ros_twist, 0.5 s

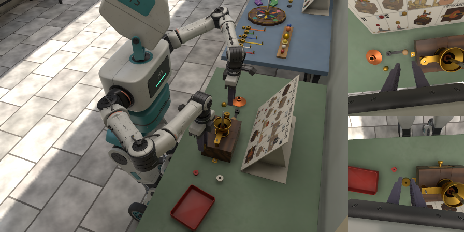R 387 -138 138, 0 0 -100, 17 98 0, 23. L 430 156 161, 0 1 -100, 4 -100 -1, 36. Base. Camera 650 -856 1093, -33 62 -71, 92 39 -8

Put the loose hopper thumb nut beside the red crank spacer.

right_twist: {linear: {x: -0.078, y: -0.119, z: -0.087}, angular: {x: 0.00, y: -0.01, z: -1.69}}
right_gripper: {position: 0.013}
left_twist: {linear: {x: -0.005, y: -0.115, z: 0.022}, angular: {x: -0.01, y: -0.02, z: -1.08}}
left_gripper: {position: 0.036}
cmd_vel: {linear: {x: 0.000, y: 0.000}, angular: {z: 0.000}}
